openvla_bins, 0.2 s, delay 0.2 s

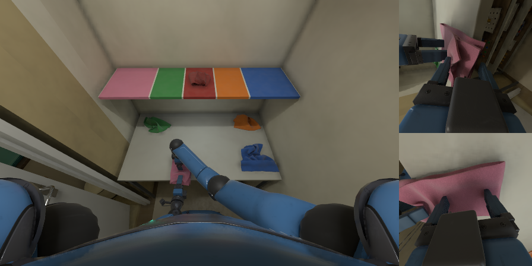R -124 199 902, 0 58 81, 1 -81 58, 85. L -119 310 847, 0 -45 89, 0 89 45, 67. Base. Head 0 54. Camera 1697, 0 -58 -81

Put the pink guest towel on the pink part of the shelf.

128 128 128 128 128 128 231 128 128 124 130 128 128 231 128 128 128 128 128
